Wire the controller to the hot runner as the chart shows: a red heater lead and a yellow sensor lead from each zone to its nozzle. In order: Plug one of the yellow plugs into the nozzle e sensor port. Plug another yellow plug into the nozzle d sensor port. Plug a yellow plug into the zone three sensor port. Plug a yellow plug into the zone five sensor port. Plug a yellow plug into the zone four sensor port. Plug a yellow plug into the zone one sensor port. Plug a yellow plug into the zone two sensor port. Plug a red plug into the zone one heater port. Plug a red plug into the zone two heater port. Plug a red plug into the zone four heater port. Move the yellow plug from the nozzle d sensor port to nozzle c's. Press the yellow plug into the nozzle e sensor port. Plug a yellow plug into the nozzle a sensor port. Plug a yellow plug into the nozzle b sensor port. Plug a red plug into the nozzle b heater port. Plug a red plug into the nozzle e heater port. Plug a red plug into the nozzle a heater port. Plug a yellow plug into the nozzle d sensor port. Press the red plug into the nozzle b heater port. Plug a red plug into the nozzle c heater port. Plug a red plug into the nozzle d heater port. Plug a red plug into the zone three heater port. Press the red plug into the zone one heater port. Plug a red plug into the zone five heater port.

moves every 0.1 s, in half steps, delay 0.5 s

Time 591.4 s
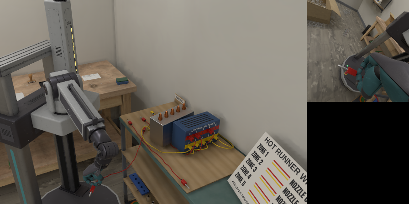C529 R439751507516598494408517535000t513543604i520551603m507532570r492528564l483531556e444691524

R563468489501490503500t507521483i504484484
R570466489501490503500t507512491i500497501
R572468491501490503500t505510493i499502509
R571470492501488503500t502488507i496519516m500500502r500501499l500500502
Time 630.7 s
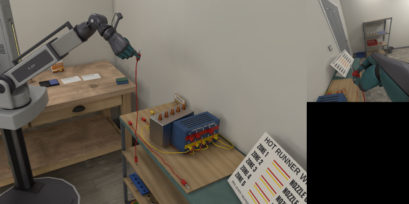C529 R486617571572568515520501402000t515540621i515564622m507533570r492529564l483531557e422599594

R507452486501496496500
R505466489501498496500
R503482492
hold
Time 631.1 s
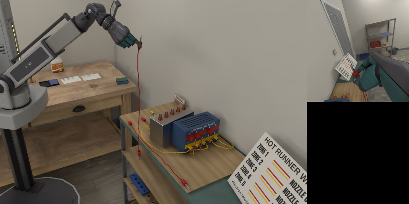C529 R488602567574565519525501403000t515540621i515564622m507533570r492529564l483531557e423587588

hold
hold
hold
Rt506534479
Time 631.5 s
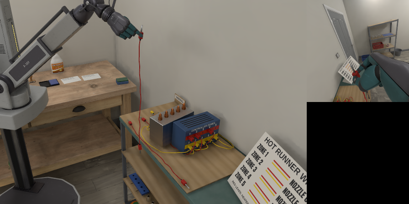C529 R489590564576562521527500404000t515540621i515564622m507533570r492529564l483531557e423579585

R503502499
hold
hold
hold
